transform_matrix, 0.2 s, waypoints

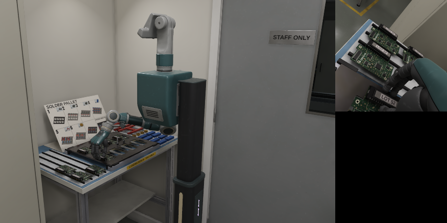R 421 52 43, -1 1 -100, 6 100 1, 21, tips 14 26 125, 24 62 126, 7 63 125, -10 43 56, -22 42 51. Base. Camera -653 1017 669, 54 -80 -26, -83 -56 2
matrix: -0.998 0.057 -0.010 0.421 0.057 0.998 0.010 0.052 0.010 0.010 -1.000 0.043; gripper: 0.021; thumb: 0.014 0.026 0.125; index: 0.024 0.062 0.126; middle: 0.007 0.063 0.125; ring: -0.010 0.043 0.056; little: -0.022 0.042 0.051
base: 0.000 0.000 0.000

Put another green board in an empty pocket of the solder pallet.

matrix: -0.998 0.057 -0.009 0.422 0.057 0.998 0.011 0.054 0.009 0.010 -1.000 0.053; gripper: 0.035; thumb: 0.014 0.019 0.125; index: 0.024 0.073 0.126; middle: 0.007 0.072 0.125; ring: -0.010 0.040 0.059; little: -0.022 0.041 0.052
